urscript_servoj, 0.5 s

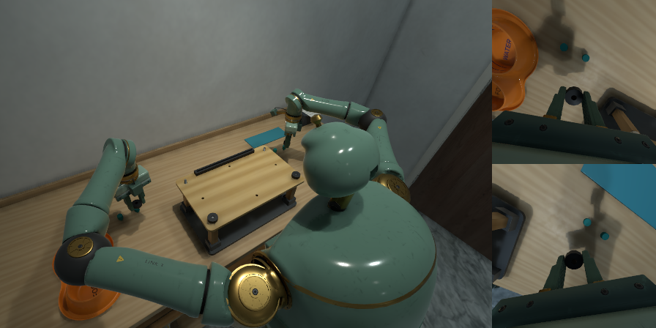R joints 122 51 -107 85 -112 107 -46, 578 -337 107, -1 0 -100, 70 -72 -1, 31. L joints 119 51 -100 85 -118 112 12, 577 333 116, -1 0 -100, 26 -97 0, 30. Torso joints 206. Base. Camera -14 386 772, 57 -48 -67, -58 -81 8
servoj([2.1353, 0.8874, -1.8758, 1.4830, -1.9591, 1.8626, -0.8023]) # right
rq_move(184) # right
servoj([2.0763, 0.8948, -1.7536, 1.4883, -2.0510, 1.9563, 0.2030]) # left
rq_move(185) # left
set_torso([0.206])
set_base([0.000, 0.000, 0.0000])

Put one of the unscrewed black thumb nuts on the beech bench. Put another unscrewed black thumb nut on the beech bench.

servoj([1.9414, 0.9040, -1.8197, 1.5023, -2.0040, 1.7078, -0.2915]) # right
rq_move(255) # right
servoj([1.9288, 0.9065, -1.7885, 1.5117, -2.0229, 1.7284, -0.2688]) # left
rq_move(255) # left
